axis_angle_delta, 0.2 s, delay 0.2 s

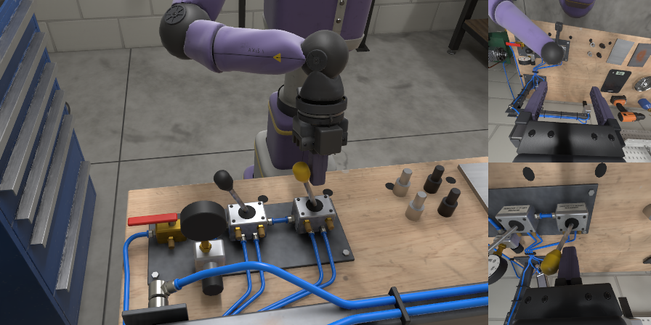R 411 -95 1000, 31 0 -95, -8 100 -3, 0. L 359 -45 1326, 0 0 -100, 0 100 0, 68. Camera 826 -272 1445, -71 11 -69, 14 99 1

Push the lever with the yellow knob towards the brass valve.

right position: -0.1 -0.8 0.0; rotation: -0.75 0.48 -0.45 0.1
left position: 0.0 0.2 0.0; rotation: -0.96 0.08 0.26 0.1
